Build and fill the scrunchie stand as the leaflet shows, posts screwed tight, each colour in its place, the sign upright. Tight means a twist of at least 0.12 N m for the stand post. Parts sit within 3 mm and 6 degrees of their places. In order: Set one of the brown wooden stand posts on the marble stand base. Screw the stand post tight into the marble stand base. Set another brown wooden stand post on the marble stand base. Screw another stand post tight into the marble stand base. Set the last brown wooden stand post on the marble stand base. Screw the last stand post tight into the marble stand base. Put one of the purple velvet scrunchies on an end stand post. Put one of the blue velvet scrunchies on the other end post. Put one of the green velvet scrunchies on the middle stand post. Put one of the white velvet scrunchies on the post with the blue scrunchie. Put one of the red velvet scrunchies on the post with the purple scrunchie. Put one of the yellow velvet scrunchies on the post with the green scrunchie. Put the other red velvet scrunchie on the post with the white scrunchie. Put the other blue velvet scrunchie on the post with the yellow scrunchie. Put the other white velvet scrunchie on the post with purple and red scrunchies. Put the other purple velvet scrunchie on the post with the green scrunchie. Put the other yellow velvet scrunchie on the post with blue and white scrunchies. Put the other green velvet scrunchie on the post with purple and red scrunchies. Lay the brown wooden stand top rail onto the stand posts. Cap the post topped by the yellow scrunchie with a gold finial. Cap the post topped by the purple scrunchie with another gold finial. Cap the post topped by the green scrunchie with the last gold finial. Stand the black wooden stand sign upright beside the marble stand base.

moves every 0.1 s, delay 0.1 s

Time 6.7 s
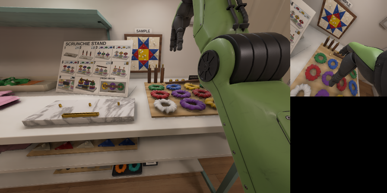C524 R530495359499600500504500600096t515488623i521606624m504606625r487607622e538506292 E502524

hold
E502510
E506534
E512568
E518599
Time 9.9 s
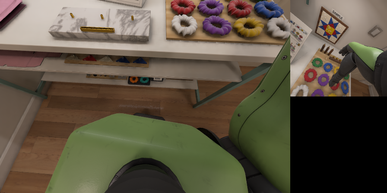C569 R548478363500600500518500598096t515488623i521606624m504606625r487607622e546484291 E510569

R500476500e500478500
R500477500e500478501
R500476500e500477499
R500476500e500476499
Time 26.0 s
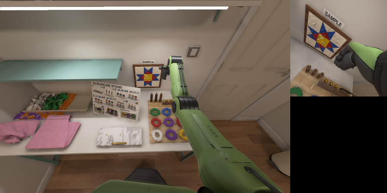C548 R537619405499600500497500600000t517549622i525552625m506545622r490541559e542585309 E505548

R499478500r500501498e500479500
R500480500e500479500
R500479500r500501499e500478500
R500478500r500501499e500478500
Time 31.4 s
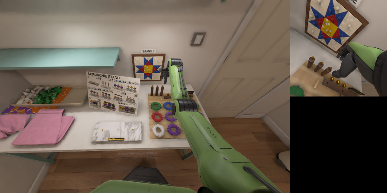C548 R537622404499600500496500600052t515513625i523580625m506580626r490540566e542588308 E505548

R500522500e500522500
R500522500e500522500
R500521500e500522500
R500522499e500522500
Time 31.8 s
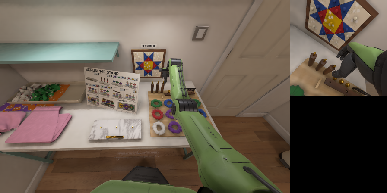C548 R537622404499600500496500600052t515513625i523580625m506580626r490540566e542588308 E505548

R500520500e500521500
R500520500e500521500
R500520500e500521500
R500518500e500520500
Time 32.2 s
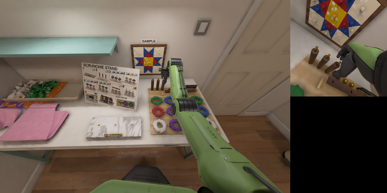C548 R537621404499600500496500600052t515513625i523580625m506580626r490540566e542588308 E505548

R500514500e500518501
R500509500
R500505500e500506500
hold
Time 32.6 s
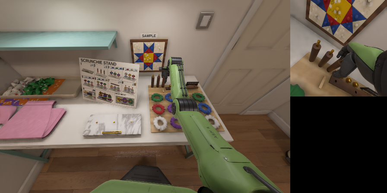C548 R537620404499600500497500600052t515513625i523580625m506580626r490540566e542587308 E505548

hold
hold
Rt500510499i500493500m500492499
Rt500514499i500488500m500487499
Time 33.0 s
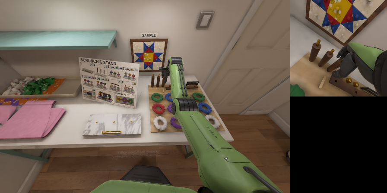C548 R537620404499600500497500600049t515515625i523579625m506579626r490540566e542586308 E505548

Rt500513500i500488500m500488500
Rt500511500i500488500m500489500
Rt501507498i500496499m500497499r500500499
Rt500501500i500498500m500498500r499500500
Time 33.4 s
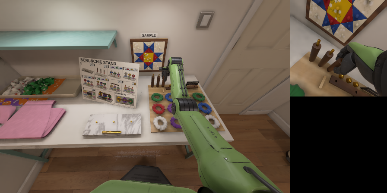C548 R537620404499600500497500600020t515530624i524565625m506564625r490540566e542587308 E505548

Rt500503499i500497499m500498499
Rt501514496i499490498m500492498r500500498
Rt502522493i498488497m500489496r501500497
Rt502517494i499491497m500493497
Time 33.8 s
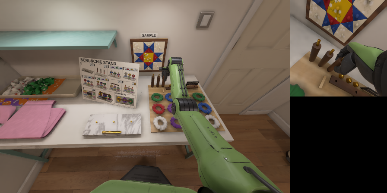C548 R537620404499600500497500600016t515532623i524564625m506561624r490540564e542587308 E505548

Rt502518494i498490497m500493497r500500497
Rt502518493i498489496r500500497
Rt502516494i498490497
Rt502515495m500494498r500500497
Rt502514496i499491498m500495498
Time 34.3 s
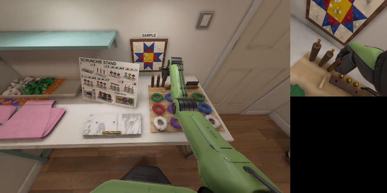C548 R537620404499600500497500600016t515532623i523564625m506561624r490540560e542587308 E505548

R499500499t502513496r500501497
R499499497
R500497496t501512496i499492497m500496498r500501498
R500495497t501511497i499493498r500501499
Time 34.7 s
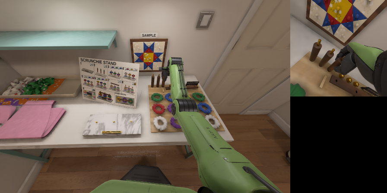C548 R537620403499600500496500600016t515532623i524564625m506561624r490541557e542588308 E505548

R500492499m500497499r500501499
R500491500r500501499
R499491500r500501499
R499492499500499500500
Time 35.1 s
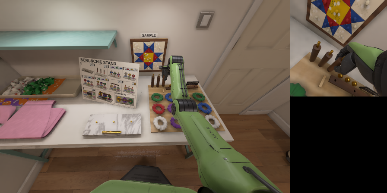C548 R537616403499600500496500600016t515532624i524564625m506562624r490543556e542587308 E505548

R500493499
R500494500t502510497
R500495500
R500497500
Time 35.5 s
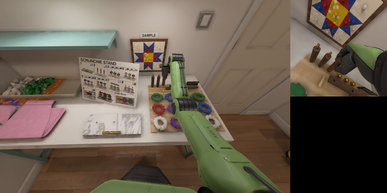C548 R537614403499600501496499600016t515532624i524564625m506562624r490543555e542586309 E505548

R500499500500500500500
hold
Rt501511497
R500499500t502513496i498491497m499494498
R500496500e500495500
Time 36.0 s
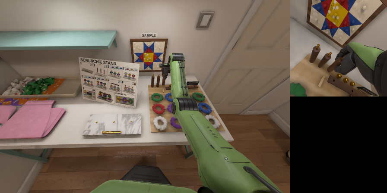C548 R537614403499600500496499600016t515532624i524564625m506562624r490543555e542586309 E505548

R500492500t502514496i498490497e500491500
R500488500e500487500
R500485500e500485500
R500480500t502515495e500481500
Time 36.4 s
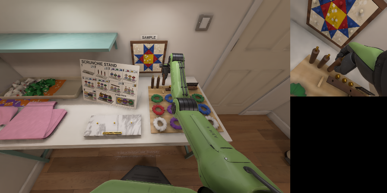C548 R537614403499600501496499600016t515532624i524564625m505561624r490543555e542586309 E505548

R500477500e500478501
R500473500e500476501
R500475500e500477501
R500476500e500478501
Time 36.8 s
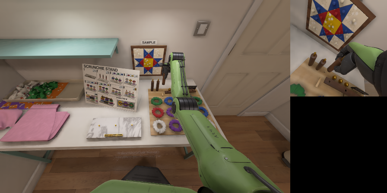C548 R537612403499600501496499600016t515532624i524564625m505561624r490543555e542585309 E505548

R500480500e500480500
R500480500e500480500
R500480499e500479500
R500478499e500478500
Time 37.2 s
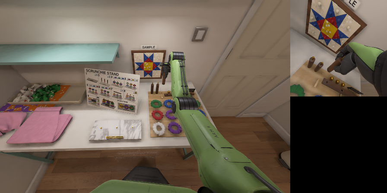C548 R537612403499600500496499600016t515532624i524564625m505561624r490543555e542585309 E505548

R500477500e500477500
R500477500e500477501
R500478500e500478500
R500478500e500478500
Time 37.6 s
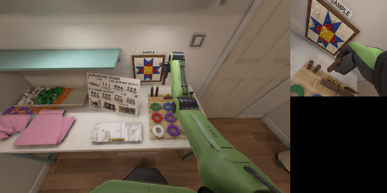C548 R537612403499600501496499600016t515532624i524564625m505561624r490543555e542585309 E505548

R500477500e500477500
R500476500e500477500
R500478500e500478500
R500479500t501515496i498489497e500478500
